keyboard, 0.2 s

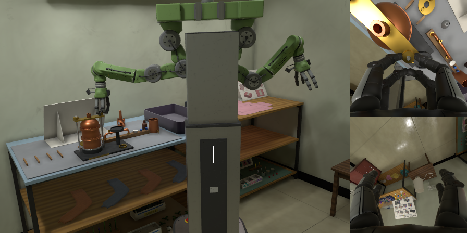R 738 320 1758, 34 94 3, -9 0 100, 126, tips 18 -74 147, 18 74 147, -18 74 147, -18 -74 147. L -433 438 1748, 0 100 0, 17 0 99, 20, tips 20 17 146, 18 -19 146, -18 -6 142, -18 4 142. Base. Camera 1454, -1 26 96, 100 4 0

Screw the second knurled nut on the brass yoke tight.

L> a1 s1 e4 x15 index 1 0 0
